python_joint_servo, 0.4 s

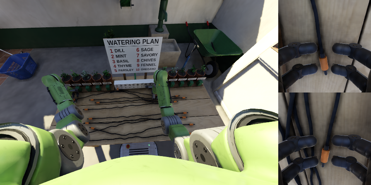R joints -4 2 31 77 126 142 133, 509 -165 19, -1 2 -100, 100 -7 -1, 20, tips 18 -18 131, 18 18 131, -18 18 131, -18 -18 131. L joints 38 32 16 50 138 123 104, 512 528 18, 0 -2 -100, -100 -7 1, 20, tips 19 18 131, 18 -18 131, -18 -18 131, -18 18 131. Torso joints 706. Base. Camera 103 -2 738, 53 -3 -85, -6 -100 0
right.servo_j([-0.065, 0.043, 0.533, 1.338, 2.193, 2.476, 2.314])
right.gripper.move(0.020)
right.move_thumb(0.018, -0.018, 0.131)
right.move_index(0.018, 0.018, 0.131)
right.move_middle(-0.018, 0.018, 0.131)
right.move_ring(-0.018, -0.018, 0.131)
left.servo_j([0.662, 0.563, 0.272, 0.880, 2.415, 2.146, 1.810])
left.gripper.move(0.020)
left.move_thumb(0.019, 0.018, 0.131)
left.move_index(0.018, -0.018, 0.131)
left.move_middle(-0.018, -0.018, 0.131)
left.move_ring(-0.018, 0.018, 0.131)
torso.move(0.706)
base.move(0.000, 0.000, 0.000)

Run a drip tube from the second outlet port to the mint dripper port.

right.servo_j([-0.065, 0.054, 0.507, 1.342, 2.214, 2.446, 2.358])
left.servo_j([0.660, 0.565, 0.261, 0.877, 2.426, 2.127, 1.821])
left.move_middle(-0.018, -0.018, 0.130)
